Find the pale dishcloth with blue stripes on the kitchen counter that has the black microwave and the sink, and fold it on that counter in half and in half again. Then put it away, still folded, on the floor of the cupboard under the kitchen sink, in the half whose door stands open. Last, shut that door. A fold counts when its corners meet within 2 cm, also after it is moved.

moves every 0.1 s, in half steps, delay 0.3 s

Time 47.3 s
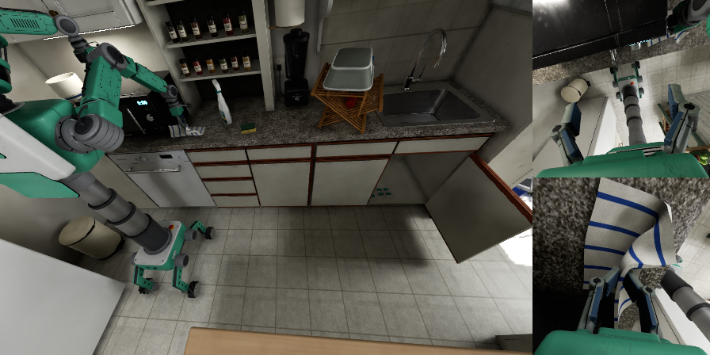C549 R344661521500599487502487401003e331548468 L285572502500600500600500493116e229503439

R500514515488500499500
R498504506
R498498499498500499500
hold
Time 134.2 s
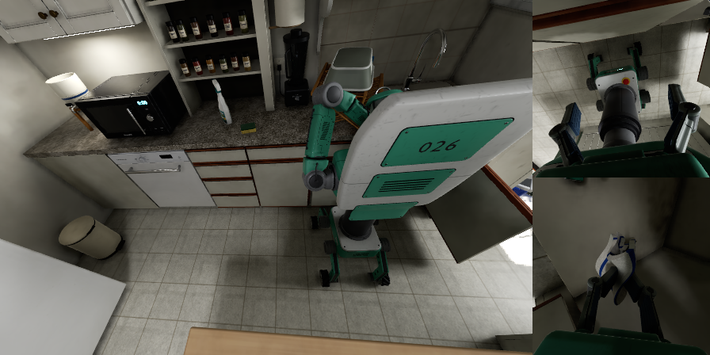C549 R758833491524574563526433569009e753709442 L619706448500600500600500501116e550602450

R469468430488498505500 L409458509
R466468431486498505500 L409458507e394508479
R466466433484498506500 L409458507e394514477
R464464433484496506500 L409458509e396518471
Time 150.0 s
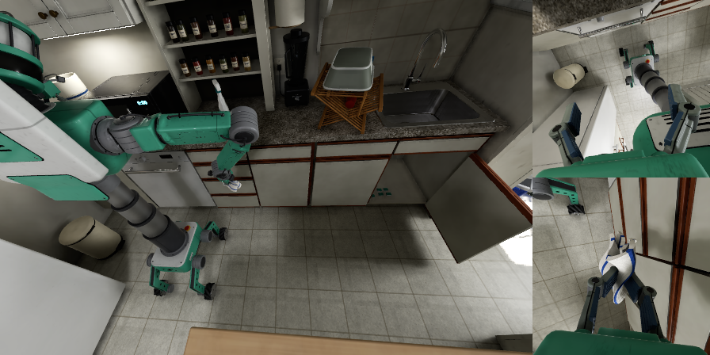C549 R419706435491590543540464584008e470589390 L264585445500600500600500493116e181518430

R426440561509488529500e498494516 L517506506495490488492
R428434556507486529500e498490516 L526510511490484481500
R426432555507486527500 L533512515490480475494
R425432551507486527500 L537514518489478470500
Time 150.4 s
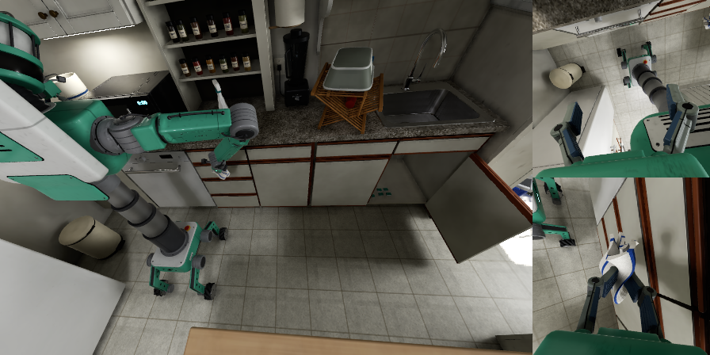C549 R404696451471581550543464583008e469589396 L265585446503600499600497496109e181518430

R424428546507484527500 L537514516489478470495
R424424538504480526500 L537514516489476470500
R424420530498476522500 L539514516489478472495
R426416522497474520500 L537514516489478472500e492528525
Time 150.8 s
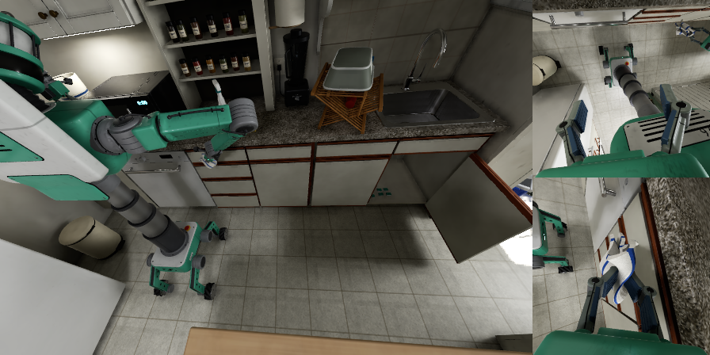C549 R389683463451571550541468586008e468587401 L273589449521597493597479511099e180522433

R426416516495474517500 L537514518489478470494
R428416506495470513500 L537514516491478471500
R432414499494468509500 L537514516491476471495
R438414490491466504500 L537514516489476470500
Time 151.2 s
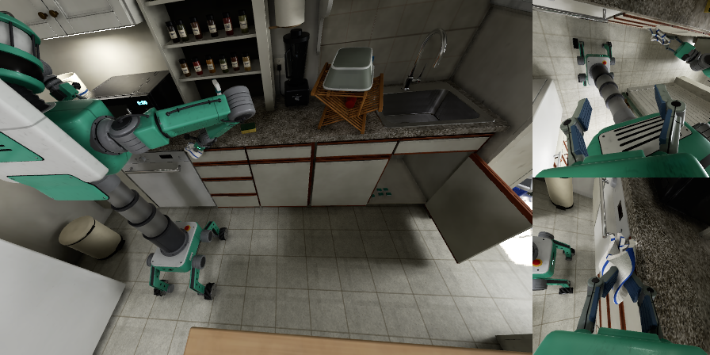C549 R375668468434563542532473591008e466580411 L281592453539591490590465527092e178527438

R444418483488466497500 L537512516489478470495
R456424480488468489500 L537512518489478472500
R466430479490470481500 L537514518489478472494
R479438478491472477500e403370531 L537514516489478470500
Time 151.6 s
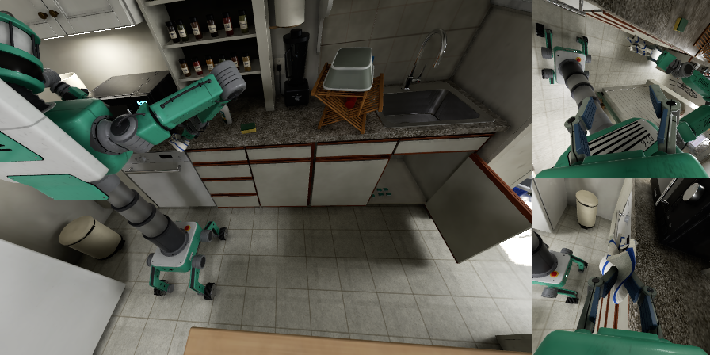C549 R360649469422560520510480598008e458564423 L290596458561579492572449546077e177531441

R487442480493476473500e397374516 L537514516491478471495
R496444491499484471500e402384495 L537512516491478473500
R503444503506492469500e405394477 L539512516489476472495
R512442516512498468500e407402461 L539514516489476470500
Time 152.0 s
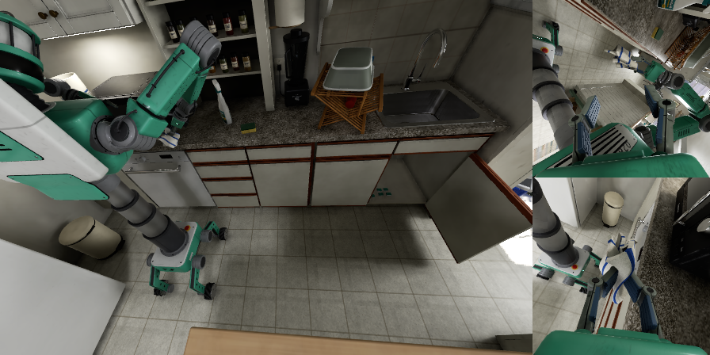C549 R354635465429571500488488598008e442538431 L299599462577564497552441561066e179535446

R517440523517502467500e407410453 L539514516489478470494
R518440527519504468500e406420449 L539512516489478472500e553502541
R519442530521504468500e403430446 L539512518491478473495e559506544
R519440530521504468500 L539514518491476473500
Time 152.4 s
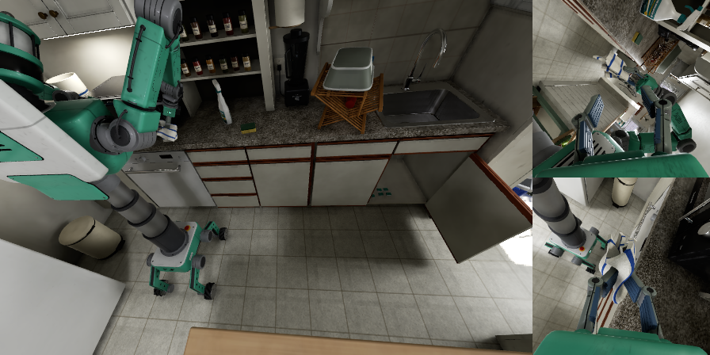C549 R355623466448585502481486597008e422514426 L307603466588547506528438573056e186533452

R520440528519504468500 L539514518489476472495
R520440528519504468500 L537512518489478472500
R518442527518502470500e435476454 L535512517491478473497
R515450522515502475500e499492473 L529510514491480477500
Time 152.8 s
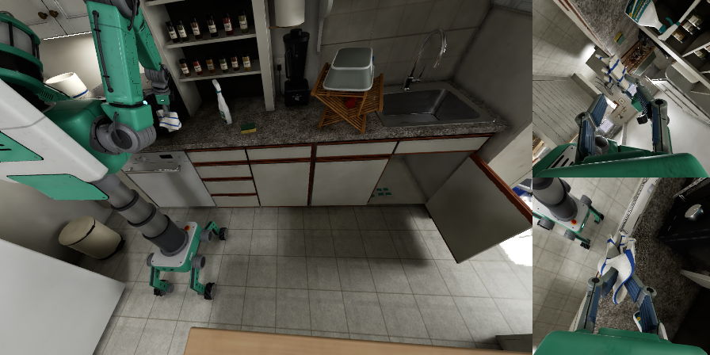C549 R359613472466593514480478596008e402498413 L314606470593532516507440580048e198535461

R512462518513502481500e537502491 L524508510492486481500
R510480509509502490500e532506502 L517502506496492491500
R505492503e513504505
Re502502507
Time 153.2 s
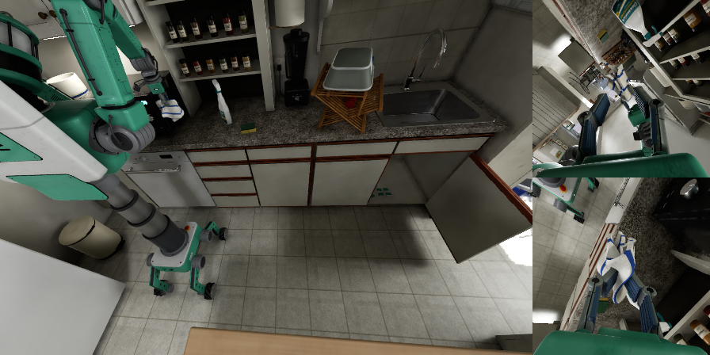C549 R362600478489596527476471593008e389493403 L322609474594514530481449584040e207546470

hold
hold
hold
L501498496
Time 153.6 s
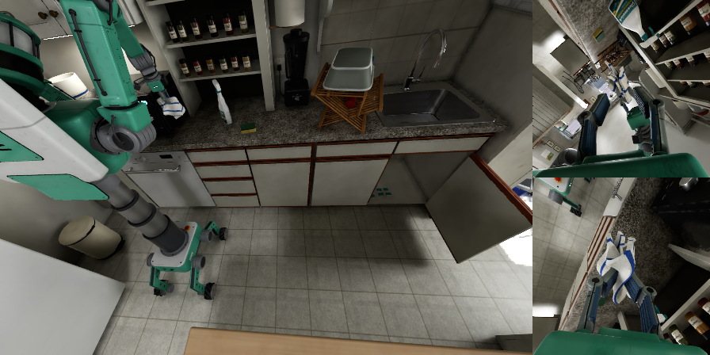C549 R364599480492595530476469592008e394493403 L323610475594512532478450584040e209549472

hold
hold
hold
L508500500501500498497
L519502505501500498495
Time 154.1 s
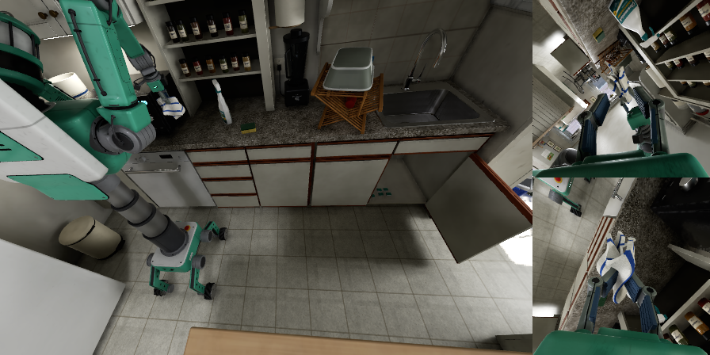C549 R364599480492595530476469592008e394493403 L323610475594512532478450584040e209549472

L528504511500500500500
L533506515
L536508513
L538508514500500500493
L535506515
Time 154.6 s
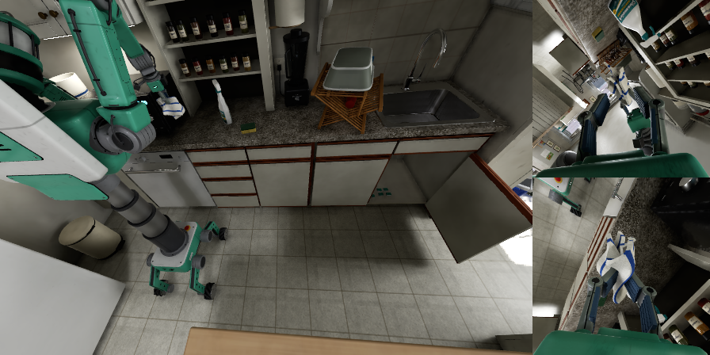C549 R363599480492595530476469592008e393493403 L327611477594512532478450584040e212550474

L533506515
L528504511
L523502508
L512500503e516500502
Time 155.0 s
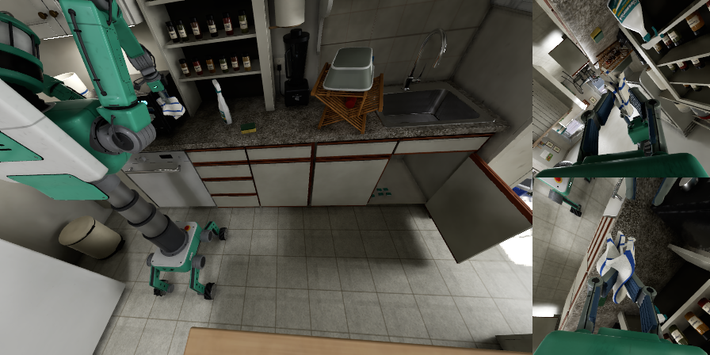C549 R364599480492595530476469592008e393493403 L335613480594512532478450584028e220553476

L502498499500500500497
hold
R499496498502498499500
hold
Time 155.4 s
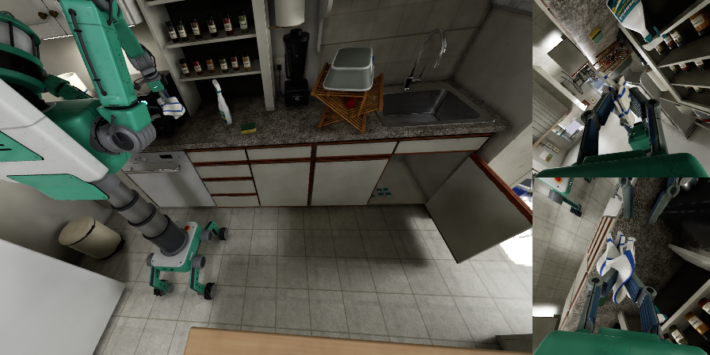C549 R364599480492595530476469592008e394493403 L340614483594512532478450584028e224554478

hold
R499498498500500500500
hold
hold
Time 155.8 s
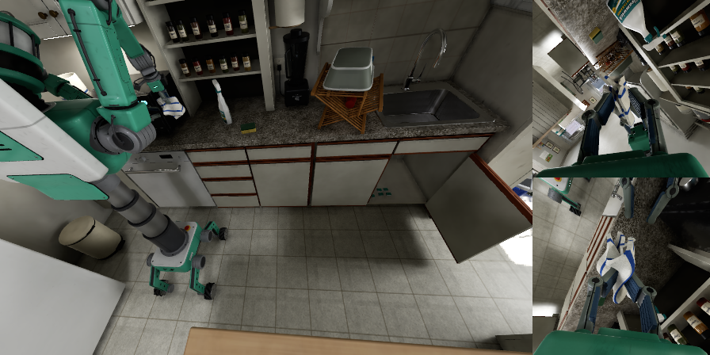C549 R364599480492595530475469592008e393493402 L340614482594512532478450584025e225553477

hold
L499498498
L503502503
L516506510
R499496498 L526510513
L527512515
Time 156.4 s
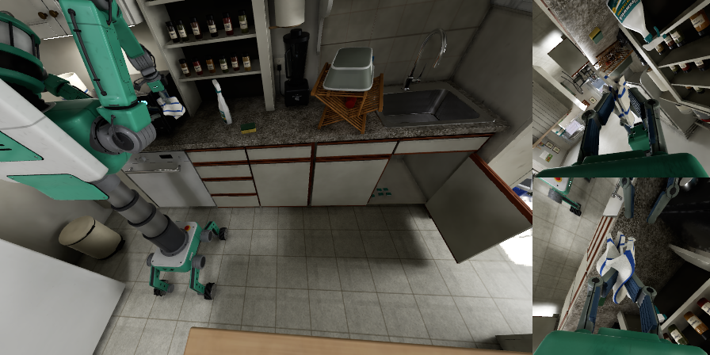C549 R364599480492595530476469592008e393493403 L340614483594512532478450584025e225554477

L526508513
L527504509
L527500507
L526498505
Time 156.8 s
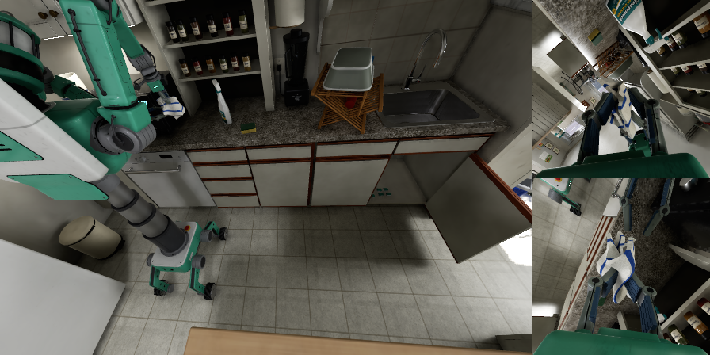C549 R364599480492595530476469592008e393493402 L345617486594512532478450584025e229556479

L520494501500500500491
L511492497
L504492493500500500475
L500492492
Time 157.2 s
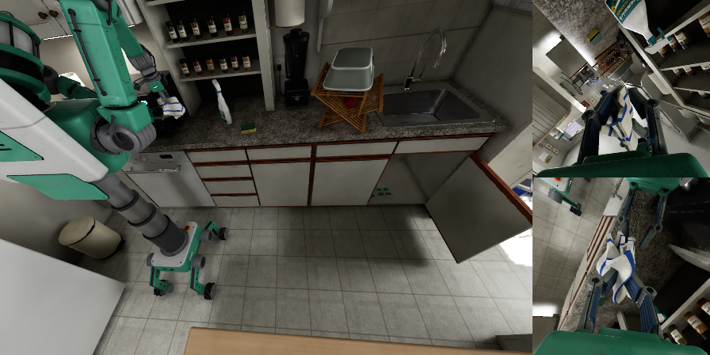C549 R364599479492595530476469592008e393493402 L351617488594512532478450584025e233558479

L500492492
hold
hold
hold
